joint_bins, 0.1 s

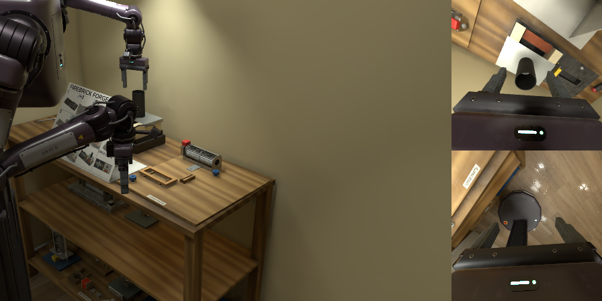R joints -22 8 -24 132 -6 -109 30, 288 -106 187, 0 0 -100, 0 -100 0, 110. L joints 39 101 -53 97 -75 7 -25, 332 564 267, 0 0 -100, -91 41 0, 78. Torso joints 931. Base. Camera 312 -1205 776, 21 89 -41, 98 -21 6

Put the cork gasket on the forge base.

128 128 128 128 128 128 128 255 129 118 132 132 122 121 153 181 128 128 128 128
